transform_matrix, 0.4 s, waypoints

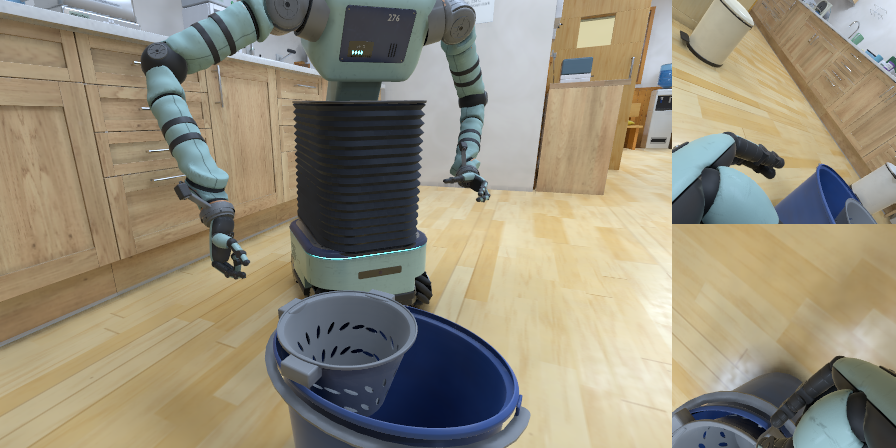R 511 -397 356, 83 50 -25, -11 -29 -95, 4, tips 13 27 104, 13 51 105, 6 37 62. L 350 175 427, 40 -91 -7, -87 -40 28, 81, tips 13 10 103, 18 -89 104, 3 -89 105. Camera 1118 -411 599, -92 29 -28, 30 95 -3
right matrix: 0.548 -0.108 0.830 0.511 -0.815 -0.291 0.501 -0.397 0.187 -0.951 -0.247 0.356; gripper: 0.004; thumb: 0.013 0.027 0.104; index: 0.013 0.051 0.105; middle: 0.006 0.037 0.062
left matrix: 0.283 -0.872 0.399 0.350 0.048 -0.403 -0.914 0.175 0.958 0.278 -0.072 0.427; gripper: 0.081; thumb: 0.013 0.010 0.103; index: 0.018 -0.089 0.104; middle: 0.003 -0.089 0.105

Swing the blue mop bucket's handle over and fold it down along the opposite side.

right matrix: 0.553 -0.101 0.827 0.503 -0.812 -0.285 0.509 -0.394 0.184 -0.953 -0.240 0.375; gripper: 0.005; middle: 0.006 0.036 0.062
left matrix: 0.284 -0.872 0.399 0.350 0.048 -0.403 -0.914 0.175 0.958 0.279 -0.073 0.426
